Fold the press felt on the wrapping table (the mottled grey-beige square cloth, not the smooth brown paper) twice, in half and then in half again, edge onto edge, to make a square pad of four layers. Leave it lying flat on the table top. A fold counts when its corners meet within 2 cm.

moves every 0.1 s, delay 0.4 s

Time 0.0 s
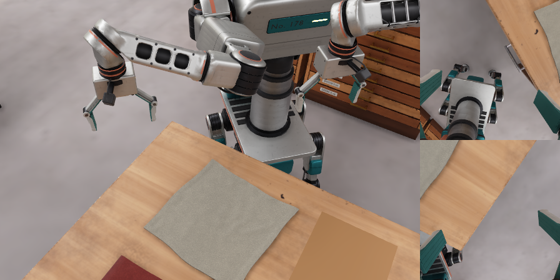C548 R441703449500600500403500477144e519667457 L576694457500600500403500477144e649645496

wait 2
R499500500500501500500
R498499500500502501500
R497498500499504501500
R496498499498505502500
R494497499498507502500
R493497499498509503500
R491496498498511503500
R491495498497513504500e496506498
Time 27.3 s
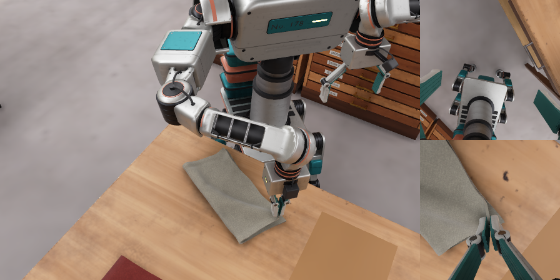C548 R544742405500600501598500520003e478690454 L595694467500600500403500477144e669645502

R502491501500495500503
R504482502500489500506
R501477501500482500500
R497479498500477500500
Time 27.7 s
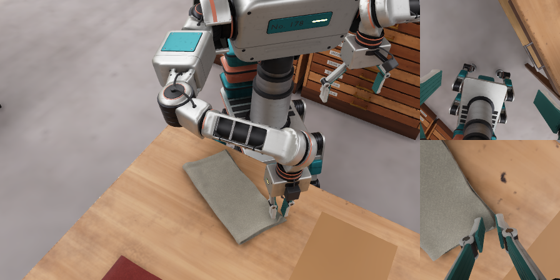C548 R545743405500600500598500521020e478691454 L595694467500600500403500477144e669645502

R494485496500473500500
R494491495500471500504
R495496496500470500500
R494497496500470500500
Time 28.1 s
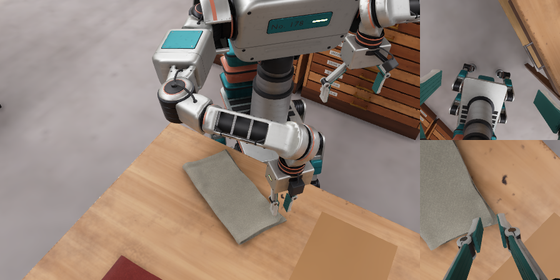C548 R546737405500600500593500538026e478686454 L595694467500600500403500477144e669645502

R494498496500469499500
R493498495500469499503
R493498495500468500500
R492499494500468500500e498496501
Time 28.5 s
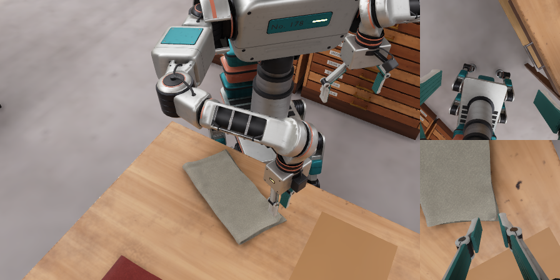C548 R544735404500600500574500568030e477682454 L595694467500600500403500477144e669645502

R492499494500468500500
R491499493500468500504
R490499493500467500500
R491499493500466500500
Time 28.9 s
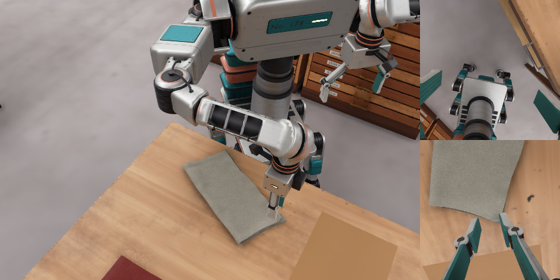C548 R541734402500600500543500590033e476679454 L595694467500600500403500477144e669645502

R490499493500466500500
R490499493500466500504
R490499493500466500500
R491500494500466500500
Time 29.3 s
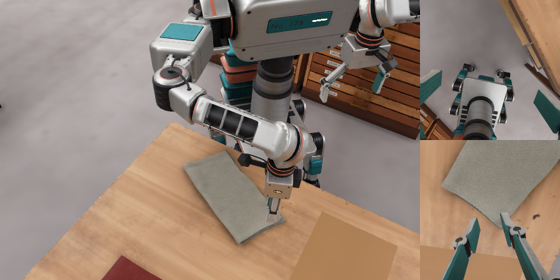C548 R538734400500600500506500600037e475677455 L595694467500600500403500477144e669645502

R492499495500471500500
R494499495500478500500
R496499497500487500500
hold
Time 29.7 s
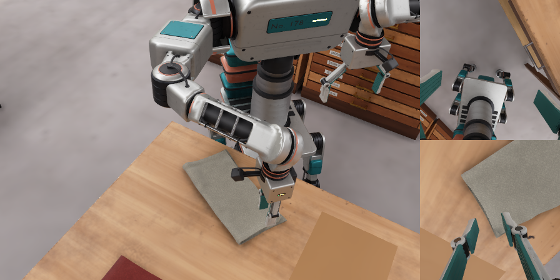C548 R535733398500600500466500594041e474675455 L595694467500600500403500477144e669645502

hold
hold
R507503504500500500497
R515507508500500500493
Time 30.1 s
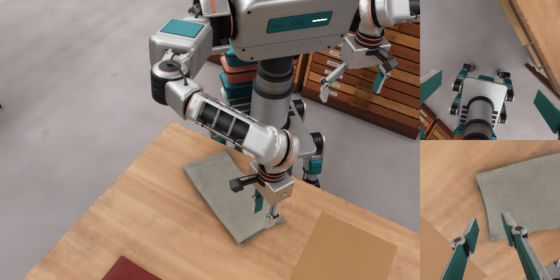C548 R533733396500600500447500585041e474674456 L595694467500600500403500477144e669645502

R524511513
R528513515
R526515514e510513496
R521518511
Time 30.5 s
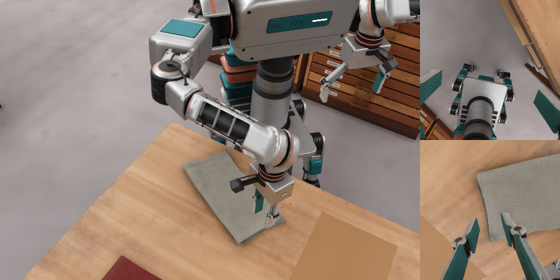C548 R535734398500600500447500585034e474674455 L595694467500600500403500477144e669645502

R512519506
R506518502500500499497
R502515501
R500513501
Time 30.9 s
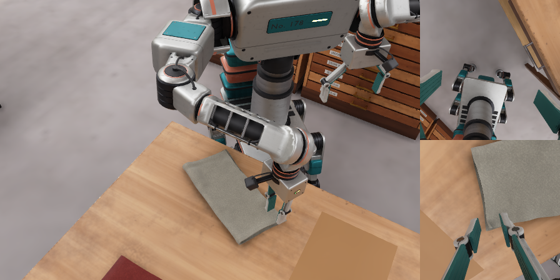C548 R544739402500600500447500585034e478678454 L595694467500600500403500477144e669645502

R500509500
hold
hold
hold
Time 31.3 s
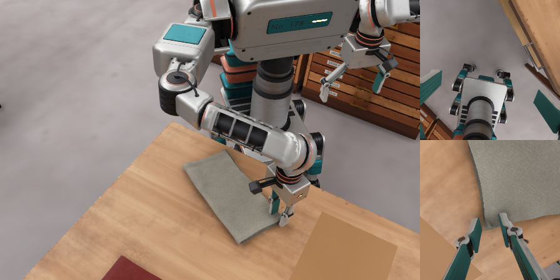C548 R545745403500600500447500585031e478681454 L595694467500600500403500477144e669645502

R500501500500500500469
hold
R500500500
hold
hold
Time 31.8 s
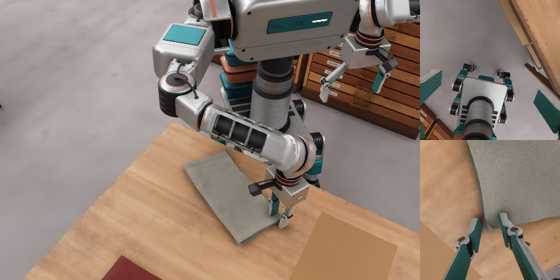C548 R545746403500600500447500585031e478682454 L595694467500600500403500477144e669645502

hold
R500497500
R500492500
R502487501
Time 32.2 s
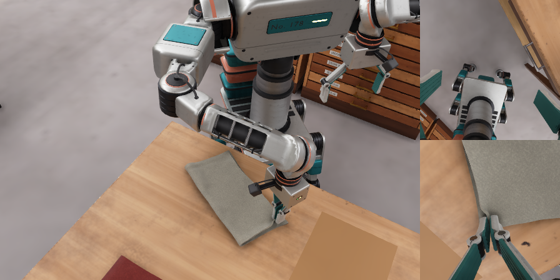C548 R545746403500600500447500585002e478682454 L595694467500600500403500477144e669645502

R504484503
R507485505
R510489506
R510494506
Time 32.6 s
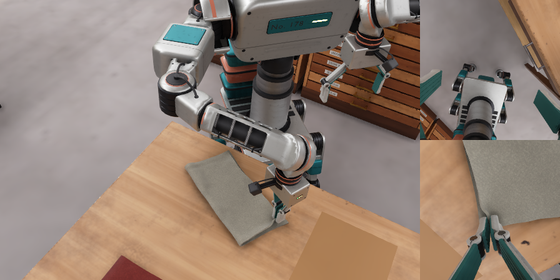C548 R545744403500600500447500585002e478681454 L595694467500600500403500477144e669645502

hold
hold
hold
hold
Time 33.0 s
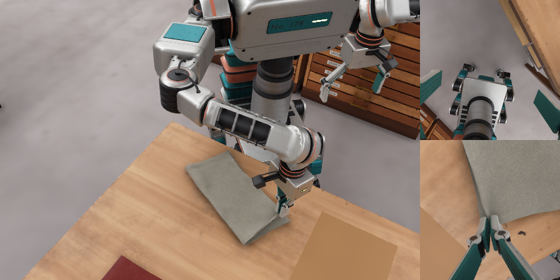C548 R548740405500600500447500585002e480678454 L595694467500600500403500477144e669645502

R501504500
R501509501
R501512501
R501511501500500500517
R501507500
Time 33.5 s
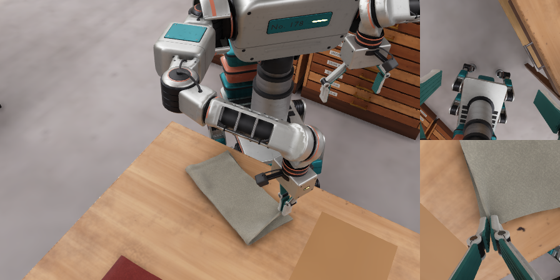C548 R549739405500600500447500585002e480678454 L595694467500600500403500477144e669645502

hold
R500501500
R500499500500500500504
R500493500
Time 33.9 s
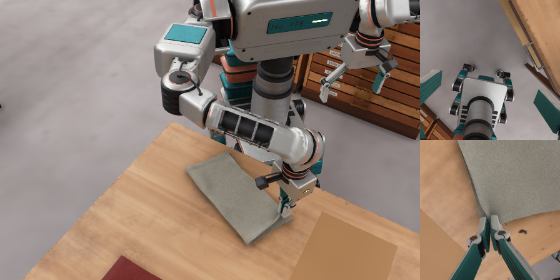C548 R549743405500600500447500585014e480680454 L595694467500600500403500477144e669645502

R499486499500500500508
R495480495
R489478490500499500507
R481482484500498501500
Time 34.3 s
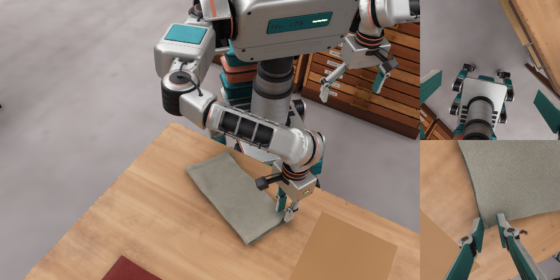C548 R549743405500600500447500585023e480680454 L595694467500600500403500477144e669645502

R476487481500497501503
R476492483500497501500
R481494486
R489497492
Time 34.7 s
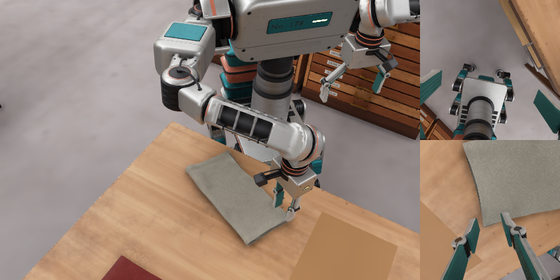C548 R546736402500600500446500584039e480676454 L595694467500600500403500477144e669645502

R495499496500499500500
R499500499
hold
hold
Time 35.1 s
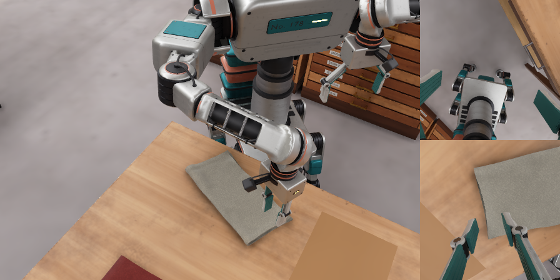C548 R539734397500600500444500583042e478674455 L595694467500600500403500477144e669645502

R507503504499500500497
R514506508499500500492
R522511512
R526513514
R523516513
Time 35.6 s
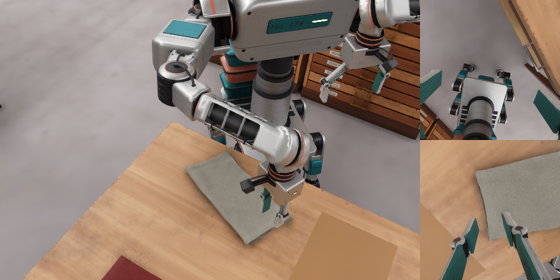C548 R539734397500600500444500583042e478674455 L595694467500600500403500477144e669645502

R517518510
R509519505
R504518502500500499497e501515498
R501515501
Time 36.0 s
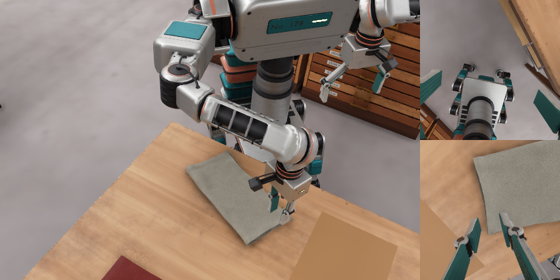C548 R546737401500600500444500583034e481676454 L595694467500600500403500477144e669645502

R500512500
R500507500
hold
hold
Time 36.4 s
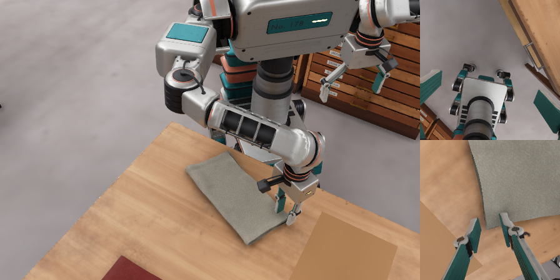C548 R549743403500600500444500583031e482681453 L595694467500600500403500477144e669645502

R500501500500500500469
hold
hold
hold
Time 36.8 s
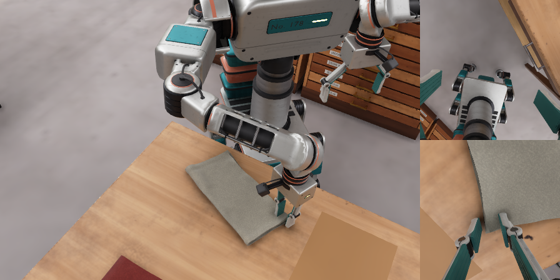C548 R549746403500600499444501583031e481682453 L595694467500600500403500477144e669645502

R500499500
R499491500
R498482501
R496473502
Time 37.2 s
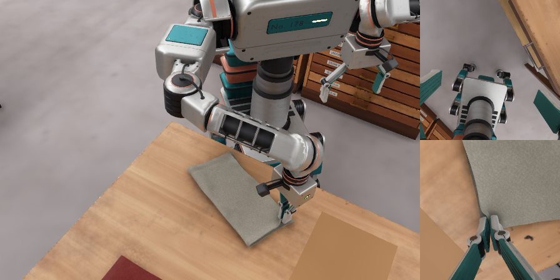C548 R549746403500600499444501583002e481682453 L595694467500600500403500477144e669645502

R495469503
R494469504
R495471504
R499477507
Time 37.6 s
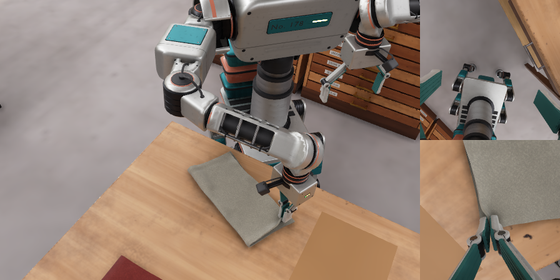C548 R549742403500600499444501583002e481679454 L595694467500600500403500477144e669645502

R504484508
R505492507
hold
R501499501
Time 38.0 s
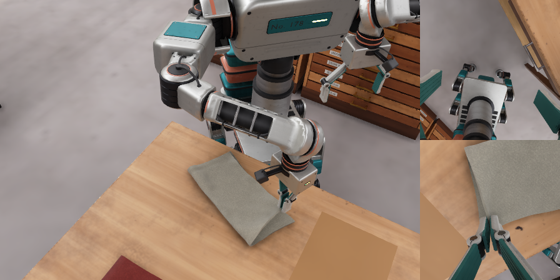C548 R547732404501600499444501583002e479673455 L595694467500600500403500477144e669645502

hold
hold
hold
hold
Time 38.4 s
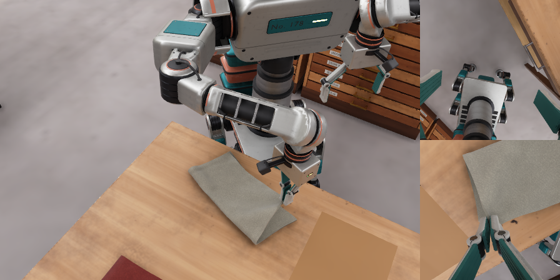C548 R549729406500600499444501583002e479672455 L595694467500600500403500477144e669645502

R500500500
R501501500
R504505501
R508511501501499500500
R511516502501498500500
R511519502
R510520502500498500500
R508520501
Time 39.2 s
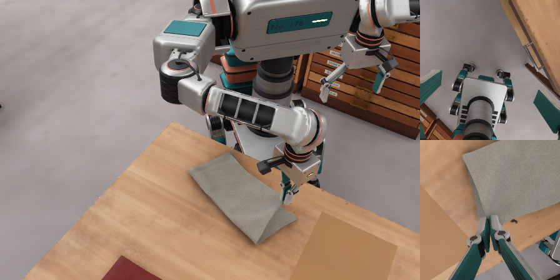C548 R549730407500600500444501583002e480672454 L595694467500600500403500477144e669645502

R506518500
R504517500
R503515500
R503513500500500500517
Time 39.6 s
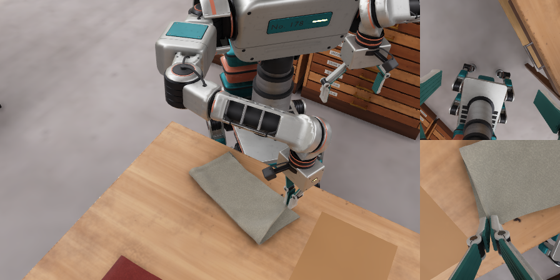C548 R553736407500600500442500581002e483676453 L595694467500600500403500477144e669645502

hold
hold
hold
R500498499500500500505
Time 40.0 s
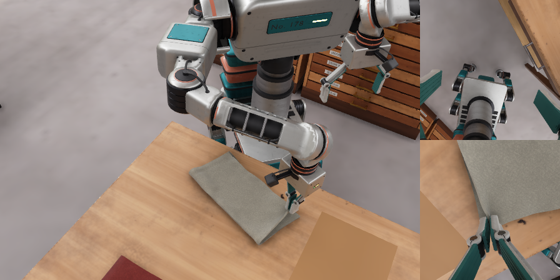C548 R554742407500600500442500581002e484679453 L595694467500600500403500477144e669645502

R500491499
R499484497500500500508
R492478492
R484478486500500500506
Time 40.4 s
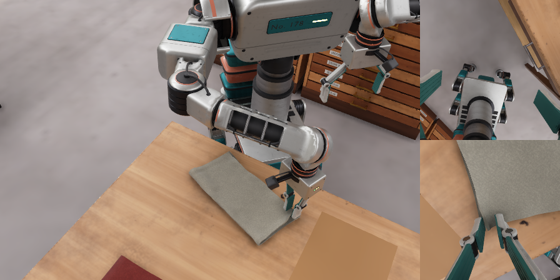C548 R555743407500600500442500581023e484680453 L595694467500600500403500477144e669645502

R475483480
R471489478500500500503e492495501
R473494479e492499501
R479496484
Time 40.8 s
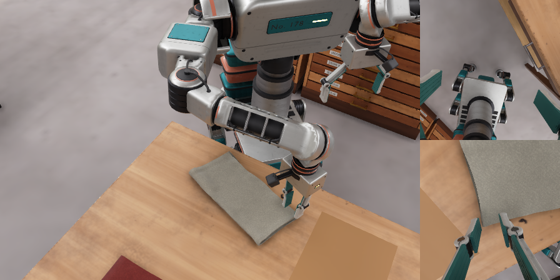C548 R553738406500600500442500581036e484676453 L595694467500600500403500477144e669645502

R489498491
hold
hold
R500500500
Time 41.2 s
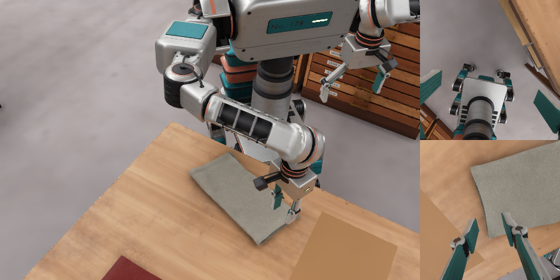C548 R544734398500600500442500581042e481674454 L595694467500600500403500477144e669645502

hold
hold
R501505501500499500500
R503512502500498500500
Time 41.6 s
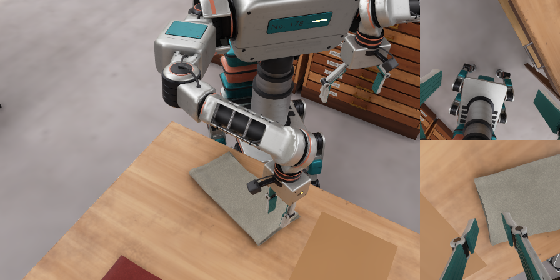C548 R542734397500600500442500581042e481674454 L595694467500600500403500477144e669645502

R505520503500497500500
R507524504500496500500
R506525504
R504523503500498500500
R501519501
R500515500
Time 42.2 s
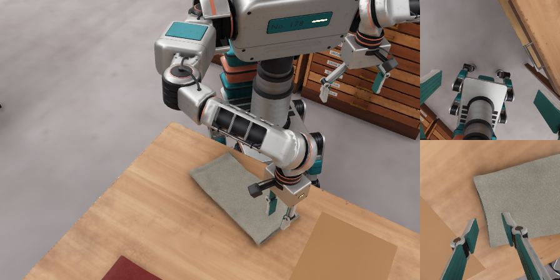C548 R544739398500600500439500579042e481677454 L595694467500600500403500477144e669645502

R500510500
hold
R500505500
R500505500500500500460
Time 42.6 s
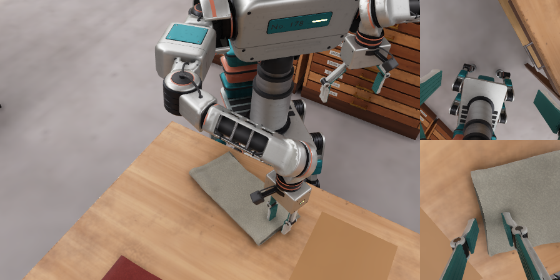C548 R545746398500600500438500578042e481681453 L595694467500600500403500477144e669645502

R500505500500500500460
R500505500499500500460
R500504499
hold
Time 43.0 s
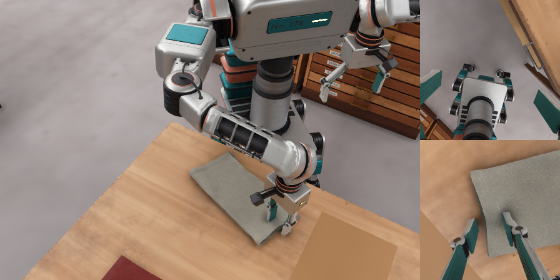C548 R545746399500600501438499578040e481681453 L595694467500600500403500477144e669645502

R499498500
R498488501
R494473506
R489456514
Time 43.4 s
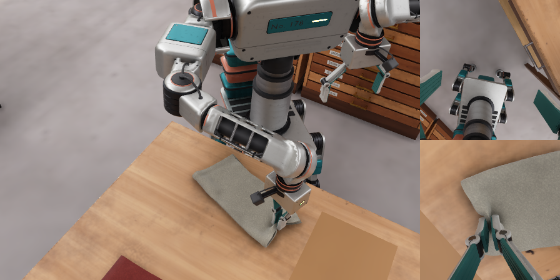C548 R545746399500600500438500578006e481681453 L595694467500600500403500477144e669645502

R481449525
R474452534
R468462541e456482516
R463471547e451489519
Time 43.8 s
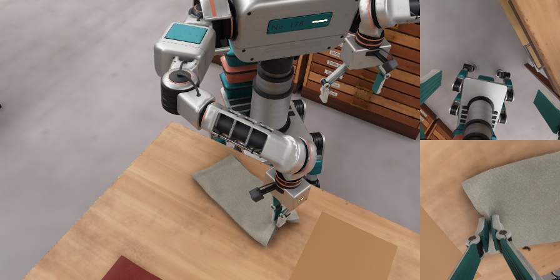C548 R543739400500600499438501578005e478677454 L595694467500600500403500477144e669645502

R460482551
R459494554
R460509552
R463522549
